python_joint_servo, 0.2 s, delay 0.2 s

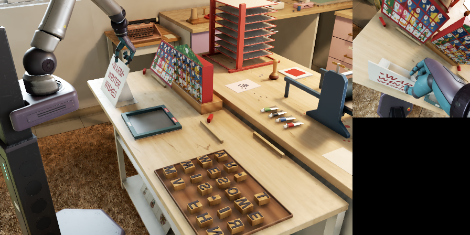R joints -8 37 16 92 -21 48 57, 520 176 177, -45 18 -88, 81 -34 -48, 20, tips 15 22 124, 15 72 125, 6 44 74, -10 40 66, -21 39 60. Torso joints 738. Base. Camera -396 -1256 788, 58 66 -49, 74 -67 -3
arm.servo_j([-0.141, 0.638, 0.280, 1.608, -0.360, 0.842, 0.988])
arm.gripper.move(0.020)
arm.move_thumb(0.015, 0.022, 0.124)
arm.move_index(0.015, 0.072, 0.125)
arm.move_middle(0.006, 0.044, 0.074)
arm.move_ring(-0.010, 0.040, 0.066)
arm.move_little(-0.021, 0.039, 0.060)
torso.move(0.738)
base.move(0.000, 0.000, 0.000)

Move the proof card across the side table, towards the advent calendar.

arm.servo_j([-0.140, 0.638, 0.279, 1.610, -0.361, 0.839, 0.986])
arm.move_thumb(0.015, 0.023, 0.124)
arm.move_index(0.015, 0.071, 0.125)
arm.move_middle(0.007, 0.044, 0.073)
arm.move_ring(-0.010, 0.040, 0.065)
